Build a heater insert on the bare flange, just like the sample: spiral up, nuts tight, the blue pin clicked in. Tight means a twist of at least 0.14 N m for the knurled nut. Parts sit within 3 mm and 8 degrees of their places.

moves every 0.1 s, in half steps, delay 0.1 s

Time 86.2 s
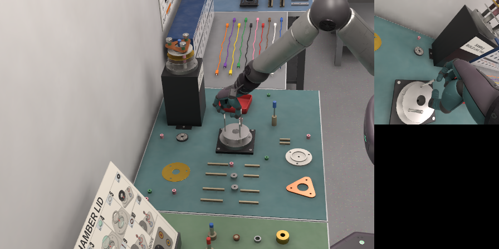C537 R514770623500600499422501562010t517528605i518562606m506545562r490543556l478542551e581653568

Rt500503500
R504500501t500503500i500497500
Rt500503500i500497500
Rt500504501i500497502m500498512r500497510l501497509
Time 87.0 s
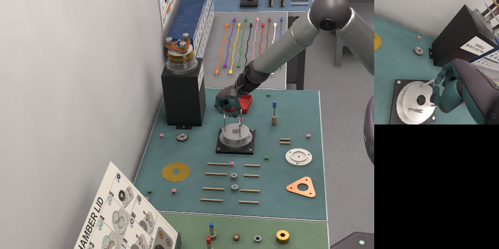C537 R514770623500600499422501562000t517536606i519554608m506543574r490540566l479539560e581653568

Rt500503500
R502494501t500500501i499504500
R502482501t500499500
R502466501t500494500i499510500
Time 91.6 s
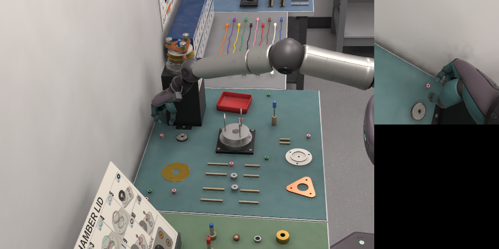C537 R457776629500600500403500524012t515527624i515565625m506543572r490540565l479539559e557694584

R484530513t500498501l500500501
R487528512
R492528510500500500500
R495526507
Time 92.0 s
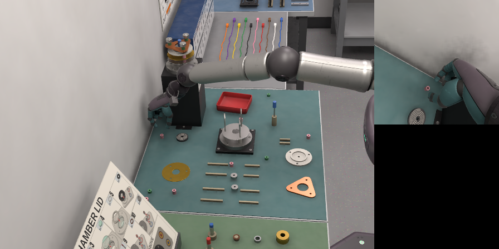C537 R454782631500600500403500524016t515525625i516568625m506543574r490540566l479539560e555702588

R499522504
R501514503
R504508501
R502502501
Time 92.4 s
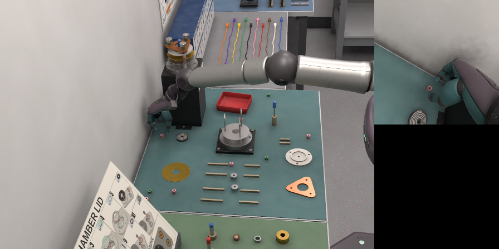C537 R454785632500600500403500524016t515525625i516568625m506543574r490540566l479539560e555705589

hold
hold
hold
R504506499
R503516499
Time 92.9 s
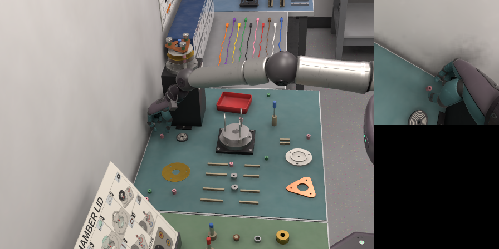C537 R454786632500600500403500524016t515525625i516568625m506543574r490540566l479539560e555705589

R503526499
R502528501
R504526501
R504518501
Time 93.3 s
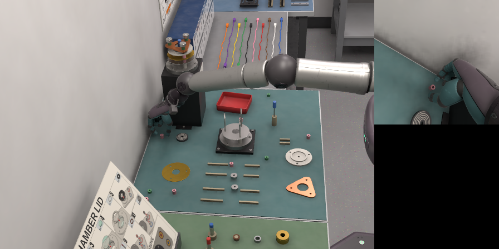C537 R454791632500600500403500524016t515525625i516568625m506543574r490540566l479539560e555709590

R504510499
hold
hold
Rt500507499i500496500
hold
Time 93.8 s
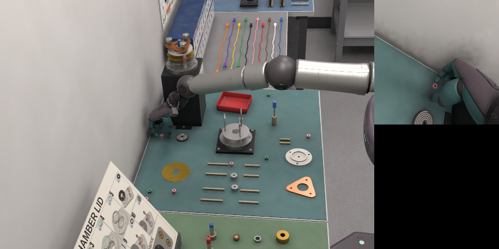C537 R454792632500600500403500524015t515525625i516568625m506543574r490540566l479539560e555709590

Rt500506500
Rt500503500i500496500
Rt500503500i500496500
Rt500504500i500496500
